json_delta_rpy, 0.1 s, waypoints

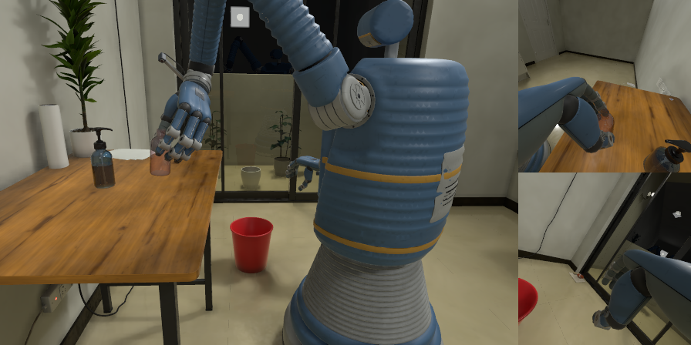R 656 -441 463, 50 -6 -86, 85 -12 51, 80, tips 26 22 198, 37 127 200, 7 128 200, -22 129 194. L 396 580 877, 18 56 -81, 96 -28 1, 48, tips 27 -38 198, 37 -111 200, 7 -112 200, -22 -106 194. Camera -422 1088 1100, 63 -71 -30, -74 -67 2

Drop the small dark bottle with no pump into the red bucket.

{"right": {"position": {"x": 0.0, "y": 0.4, "z": 1.0}, "rotation": {"roll": -0.2, "pitch": 0.1, "yaw": 0.6}, "thumb": {"thumb_x": -0.1, "thumb_y": 0.1, "thumb_z": 0.0}, "middle": {"middle_x": -0.5, "middle_y": 0.3, "middle_z": 0.2}, "ring": {"ring_x": -0.3, "ring_y": 0.7, "ring_z": -0.5}}, "left": {"position": {"x": 36.2, "y": -115.1, "z": 0.0}, "rotation": {"roll": -3.0, "pitch": 1.3, "yaw": -6.0}, "grip": 0.22, "thumb": {"thumb_x": 2.1, "thumb_y": -24.2, "thumb_z": -5.2}, "index": {"index_x": -0.6, "index_y": 14.7, "index_z": -3.5}, "middle": {"middle_x": 0.3, "middle_y": 8.9, "middle_z": -2.5}, "ring": {"ring_x": -0.1, "ring_y": -0.7, "ring_z": 0.1}}}
